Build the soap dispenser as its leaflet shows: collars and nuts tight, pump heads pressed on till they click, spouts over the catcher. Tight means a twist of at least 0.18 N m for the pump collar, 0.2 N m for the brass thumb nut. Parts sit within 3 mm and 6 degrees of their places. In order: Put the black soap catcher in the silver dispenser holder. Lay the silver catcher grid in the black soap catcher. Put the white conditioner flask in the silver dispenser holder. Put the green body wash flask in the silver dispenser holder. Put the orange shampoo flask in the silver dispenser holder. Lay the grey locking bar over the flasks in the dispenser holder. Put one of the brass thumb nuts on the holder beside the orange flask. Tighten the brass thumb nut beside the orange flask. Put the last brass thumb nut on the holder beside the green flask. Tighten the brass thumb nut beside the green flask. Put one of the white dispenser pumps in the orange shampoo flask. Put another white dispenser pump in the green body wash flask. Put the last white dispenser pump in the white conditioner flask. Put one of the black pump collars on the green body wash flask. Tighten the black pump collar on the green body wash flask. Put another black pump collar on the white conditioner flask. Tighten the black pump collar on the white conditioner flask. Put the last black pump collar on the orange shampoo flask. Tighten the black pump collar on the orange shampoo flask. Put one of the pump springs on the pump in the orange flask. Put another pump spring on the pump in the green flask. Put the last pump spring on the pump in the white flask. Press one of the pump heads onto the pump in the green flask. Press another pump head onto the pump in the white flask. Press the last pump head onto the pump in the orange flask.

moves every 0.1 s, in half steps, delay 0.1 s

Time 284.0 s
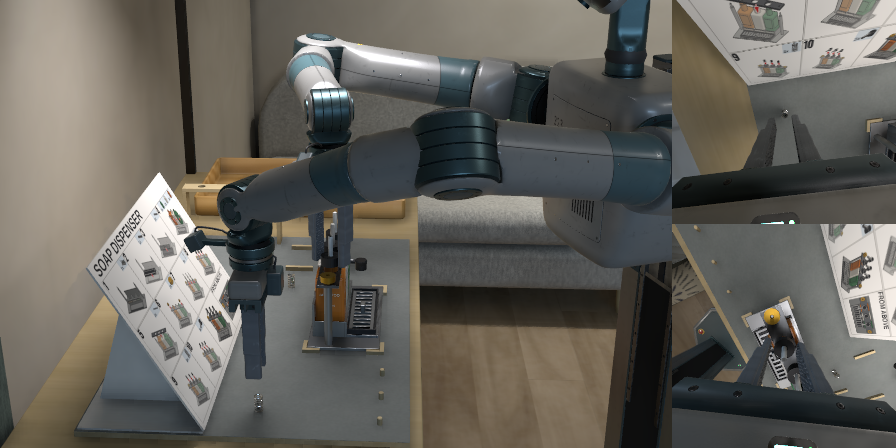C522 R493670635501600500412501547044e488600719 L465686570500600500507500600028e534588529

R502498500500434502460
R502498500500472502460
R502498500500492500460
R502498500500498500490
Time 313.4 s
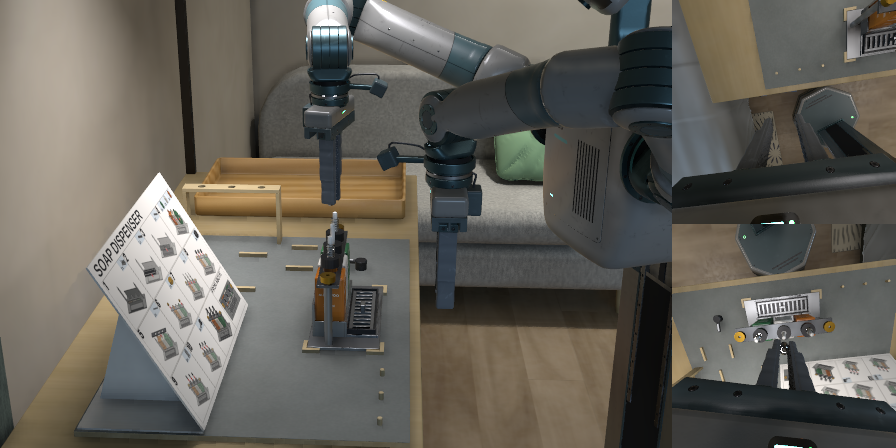C522 R493647649500600500468500405013e499576733 L534652562500600501507499600040e583559496

hold
R506518500
R508534499e494512496
R508540501
R504530500
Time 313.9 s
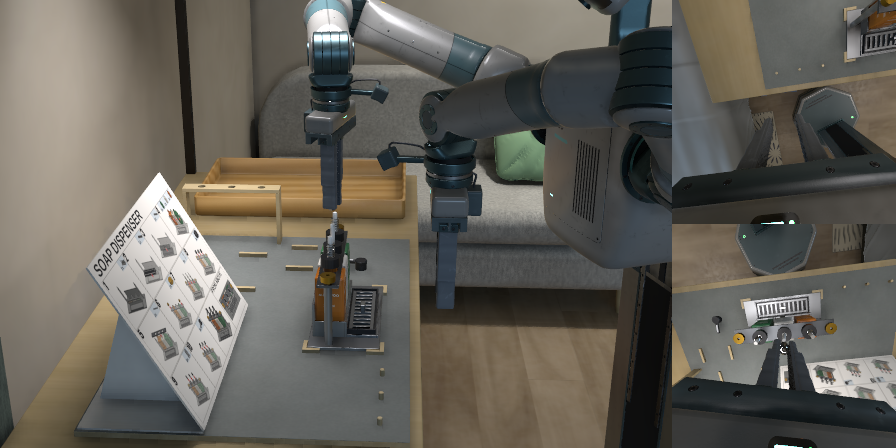C522 R494651649500600500468500405013e498577733 L534653562500600501507499600040e583559496

R502520502
R502514502
R502510502
R502508500
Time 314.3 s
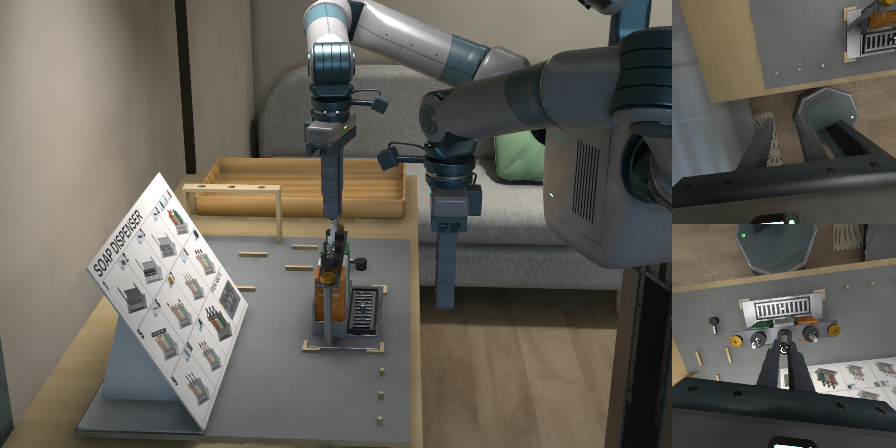C522 R494654649500600500468500405013e498579733 L534652562500600501507499600040e583559496

R502504500
hold
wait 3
R502500500
R502504500
